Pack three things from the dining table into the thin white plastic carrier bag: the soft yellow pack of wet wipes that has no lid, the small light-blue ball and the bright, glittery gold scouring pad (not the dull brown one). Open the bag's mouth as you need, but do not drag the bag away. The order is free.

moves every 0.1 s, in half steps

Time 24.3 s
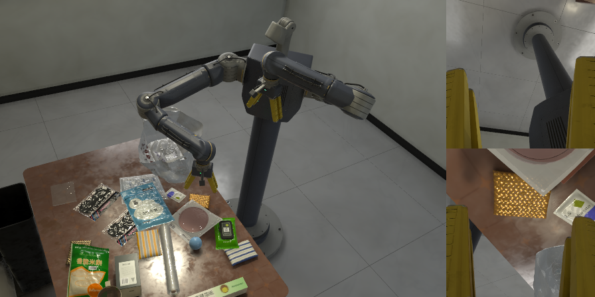C541 R507839567500600500400500508107e440763619 L566736586500600500424500565110e643691550

R498574501
R498562501
R500546500
R500536500
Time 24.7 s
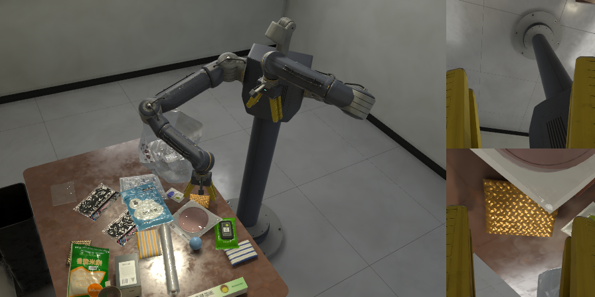C541 R506853567500600500400500508107e442771620 L566736586500600500424500565110e643691550

R500534500
R500530500
R500524500
R500512500
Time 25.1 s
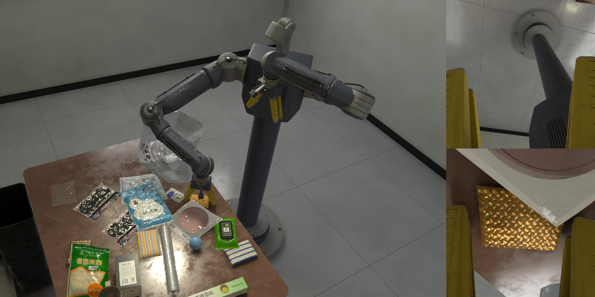C541 R507860567500600500400500508107e443775620 L566736586500600500424500565110e643691550

hold
R500500500
R498500501500500500480
hold
R500500500
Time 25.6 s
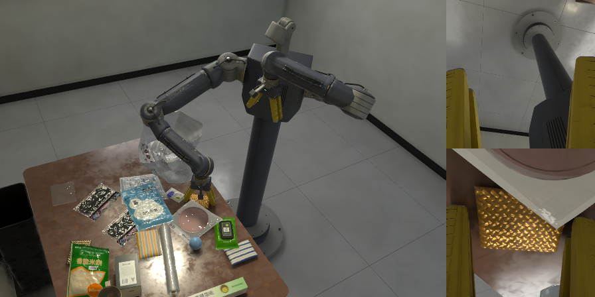C541 R506860567500600500400500508107e443775620 L566736586500600500424500565110e643691550

hold
hold
hold
hold
